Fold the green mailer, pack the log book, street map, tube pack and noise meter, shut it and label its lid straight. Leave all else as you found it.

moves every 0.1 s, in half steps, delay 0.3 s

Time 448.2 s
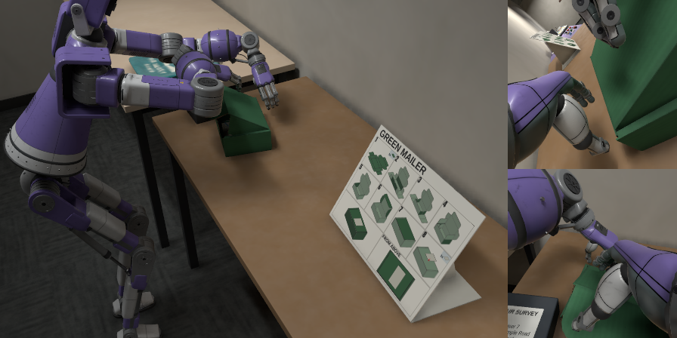C535 R455723694498591541598494518096t516493623i521604624m504604625r487605622e453682597 L495744699518598495476510597070t515496625i521411626m504411625r487411622e411696723

Rt500502501 L492506498
L498502500
hold
Rt499501500
hold
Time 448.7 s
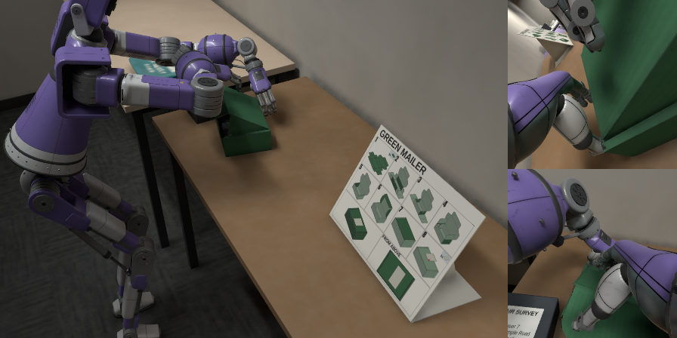C535 R455723694498591541598494518096t515493623i521604624m504604625r487605622e453682597 L492748697519598498476506597070t515496625i521411626m504411625r487411622e407699725

hold
hold
Rt500501500 L500500502
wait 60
R502504499500504498500
R506508499500506498500
R510510500
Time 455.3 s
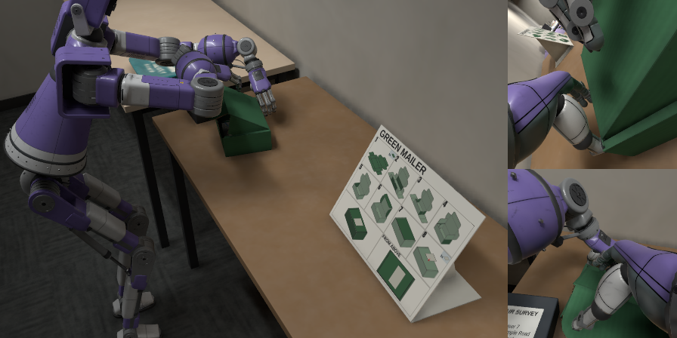C535 R455723694498591541598494518096t516494624i521604624m504604625r487605622e453682597 L491748697519598498476507597070t515496625i521411626m504411625r487411622e407700725

R512512503500502498500
R516514504e500498502
R516514502
R518510502t499502500
R520510503t498502500
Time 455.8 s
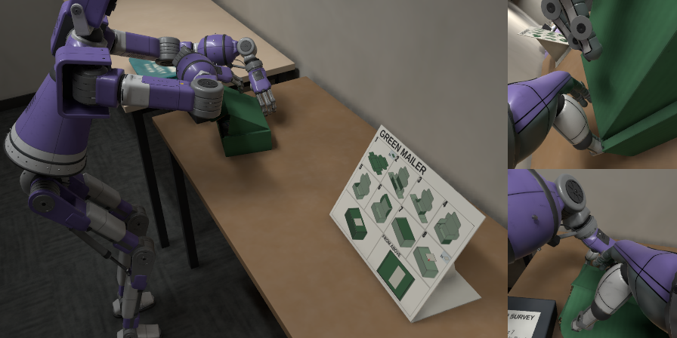C535 R457725694500591542599493515096t516492623i521604624m504604625r487605622e452683597 L491748697519598498476507597070t515496625i521411626m504411625r487411622e407699725

R522510503
R522510503 Lt503500500
R522510501
R522506501t497506501
R520506503 Lt504501500
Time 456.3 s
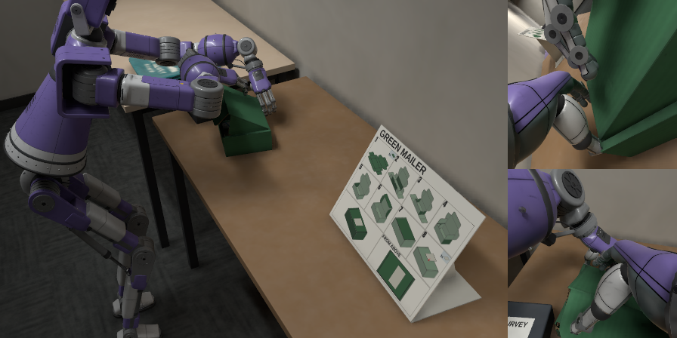C535 R461727695500591542599493516096t516489623i521604624m504604625r487605622e452683597 L492747697519598498476507597069t513496624i521411626m504411625r487411622e408699725

R520504503
Rt496507501 Lt505501500
R508500500
hold
Rt496506501 Lt505501500i501500499
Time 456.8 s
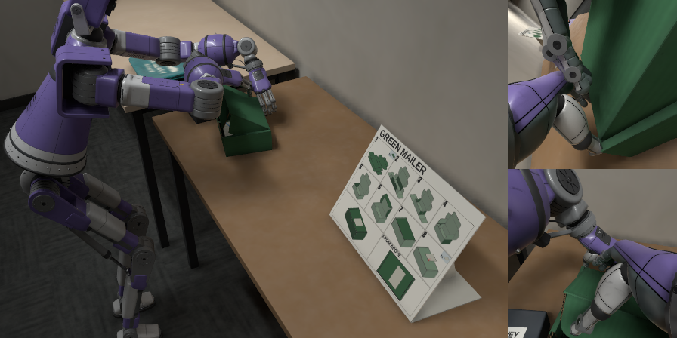C535 R465729696500591542599493515096t516488622i521604624m504604625r487605622e452684597 L492747697519598498476507597069t513495624i521411626m504411625r487411622e408699725

hold
hold
R504500499499500498500 Lt505502500
hold
Lt505502500
hold
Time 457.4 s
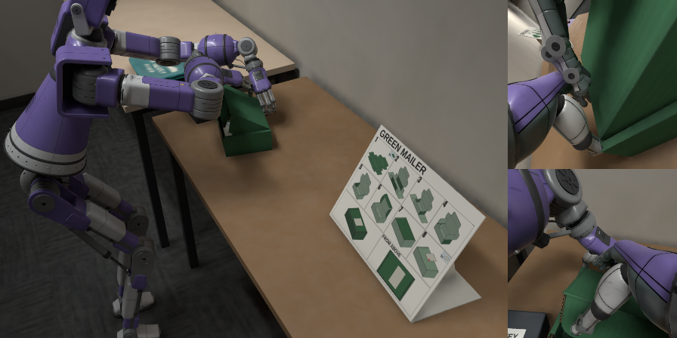C535 R465729696500591542599493515096t515488622i521604624m504604625r487605622e452684597 L492747697519598498476507597069t514495624i521411625m504411625r487411622e408699725

Lt505502500i500499501
Rt496506501
hold
hold
hold
Li500501500
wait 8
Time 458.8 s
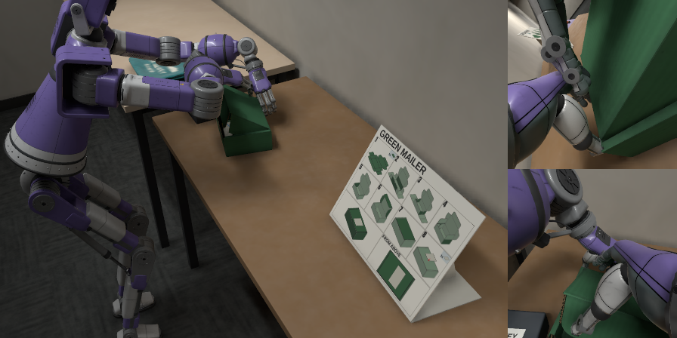C535 R465729696500591541599493515096t515488622i521604624m504604625r487605622e452684597 L492747697519598498476507597070t515496624i521411626m504411625r487411622e408699725

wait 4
Li500501499
Lt505501500
hold
hold
Lt504500501
Li500499501
hold
hold
Lt501499500i500502500m500501500
Lt500492500i500506500m500503500
Lt501485500i500509500m500505500
Lt501485500i500508500
Lt502492499i500503500m500501500
Rt497506501 Lt501501499i500498500m500499500
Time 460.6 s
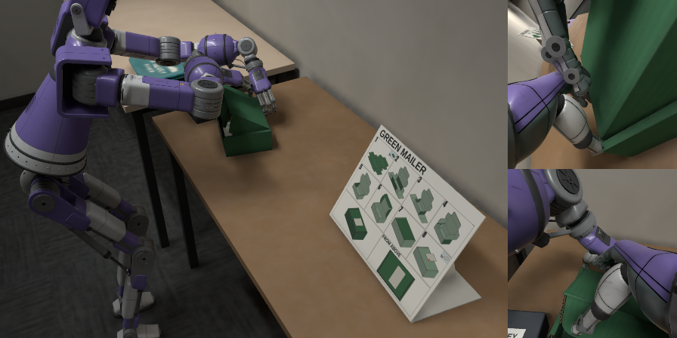C535 R465729696500591541599493515096t515489622i521604624m504604625r487605622e452684597 L492747697519598498476507597068t514495625i521413625m504412625r487411622e408699725

Lt501506500i500496500m500498500
Lt501507500i500496500m500498500
Rt498505501 Lt501507500i501496500m500498500
Lt501506500m500498500
Lt501505500
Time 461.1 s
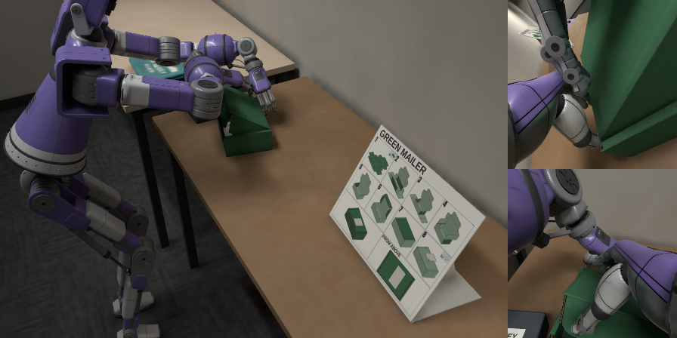C535 R465729696500591541599493515096t515489622i521604624m504604625r487605622e452684597 L491747697519598498476507597054t514484624i520417625m504414625r487411622e407699725

Li500498500
Lt501503500
hold
Lt502503500
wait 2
Lm500499500
Li500499500
hold
